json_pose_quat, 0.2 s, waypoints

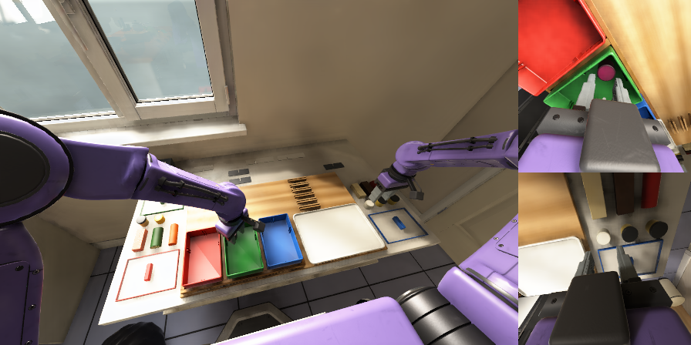R 409 -547 88, 0 0 -100, -1 -100 0, 43. L 385 9 65, 0 0 -100, 69 -72 0, 34. Base. Camera 128 -16 636, 67 -14 -73, -21 -98 0
{"right": {"position": [0.409, -0.547, 0.088], "rotation": [0.001, 1.000, -0.003, 0.002], "gripper": 0.043}, "left": {"position": [0.385, 0.009, 0.065], "rotation": [0.001, 0.928, 0.372, -0.001], "gripper": 0.034}, "base": [0.000, 0.000, 0.000]}

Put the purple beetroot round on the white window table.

{"right": {"position": [0.410, -0.548, 0.097], "rotation": [0.000, 1.000, -0.003, 0.000]}, "left": {"position": [0.392, 0.015, 0.056], "rotation": [0.002, 0.928, 0.372, -0.001]}}
